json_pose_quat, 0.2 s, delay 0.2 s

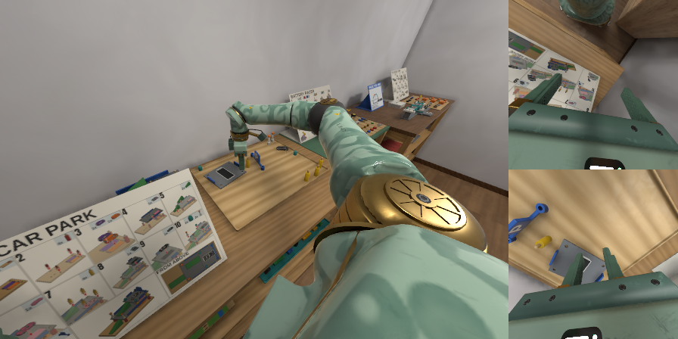R 521 -501 118, -1 0 -100, -63 77 0, 36. L 387 139 263, -1 -1 -100, -1 100 -1, 110. Base. Head -54 39. Camera 143 -69 543, 46 -63 -62, -81 -59 0
{"right": {"position": [0.521, -0.501, 0.118], "rotation": [0.006, 0.337, -0.942, 0.000], "gripper": 0.036}, "left": {"position": [0.387, 0.139, 0.263], "rotation": [0.004, 0.004, -1.000, 0.003], "gripper": 0.110}, "base": [0.000, 0.000, 0.000], "head": [-0.941, 0.672]}

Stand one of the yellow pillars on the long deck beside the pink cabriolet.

{"right": {"position": [0.461, -0.563, 0.114], "rotation": [0.006, 0.259, -0.966, 0.000]}, "left": {"position": [0.387, 0.138, 0.263]}}
